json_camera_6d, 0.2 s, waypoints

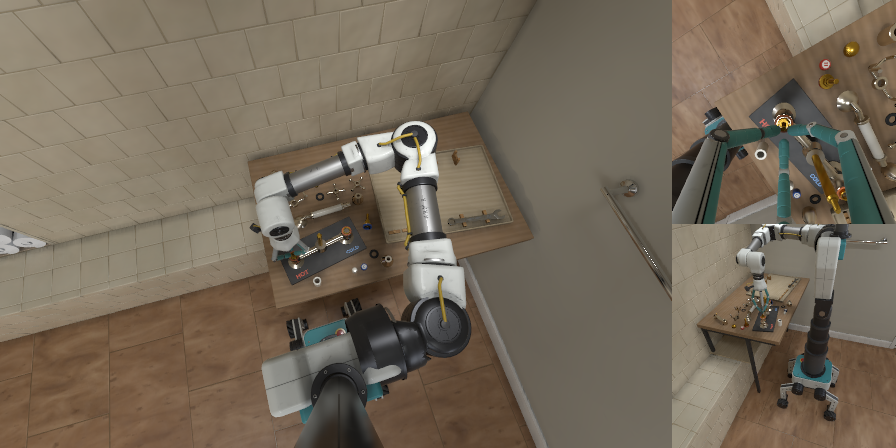R -142 90 1002, 0 36 93, 68 -68 26, 12, tips 0 -13 199, 11 6 199, -11 6 199. Base. Camera 1865, 0 -36 -93
{"arm": {"position": [-0.142, 0.090, 1.002], "rotation": [-0.729, -0.639, 0.246, 0.684, -0.681, 0.261], "gripper": 0.012, "thumb": [0.000, -0.013, 0.199], "index": [0.011, 0.006, 0.199], "middle": [-0.011, 0.006, 0.199]}, "base": [0.000, 0.000, 0.000]}

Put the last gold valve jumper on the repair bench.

{"arm": {"position": [-0.142, 0.092, 1.007], "rotation": [-0.730, -0.638, 0.245, 0.684, -0.681, 0.261], "gripper": 0.013, "thumb": [0.000, -0.012, 0.199], "index": [0.011, 0.007, 0.199], "middle": [-0.011, 0.006, 0.199]}, "base": [0.000, 0.000, 0.000]}
